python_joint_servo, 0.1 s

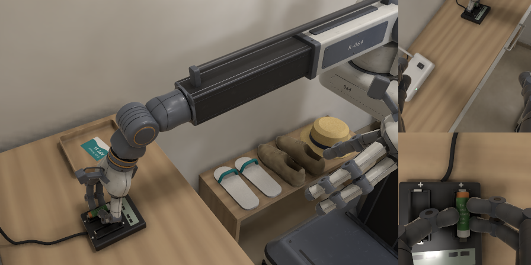R joints 2 84 270 -7 -58 87, 844 -222 28, 44 -12 -89, 3 -99 15, 8, tips 0 -14 130, 12 10 131, -12 11 129. L joints 7 111 4 31 -78 22, 577 109 295, 55 -44 -71, -80 -52 -30, 126, tips 0 75 145, 12 -74 147, -12 -74 147. Torso joints 604. Camera 914 308 662, -41 -65 -64, -85 53 0
right.servo_j([0.032, 1.473, 0.270, -0.126, -1.016, 1.517])
right.gripper.move(0.008)
right.move_thumb(0.000, -0.014, 0.130)
right.move_index(0.012, 0.010, 0.131)
right.move_middle(-0.012, 0.011, 0.129)
left.servo_j([0.121, 1.944, 0.004, 0.543, -1.367, 0.389])
left.gripper.move(0.126)
left.move_thumb(0.000, 0.075, 0.145)
left.move_index(0.012, -0.074, 0.147)
left.move_middle(-0.012, -0.074, 0.147)
torso.move(0.604)

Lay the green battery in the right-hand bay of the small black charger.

right.servo_j([0.032, 1.470, 0.270, -0.125, -1.014, 1.518])
right.gripper.move(0.000)
right.move_thumb(0.000, -0.011, 0.127)
right.move_index(0.012, 0.006, 0.128)
right.move_middle(-0.012, 0.008, 0.128)
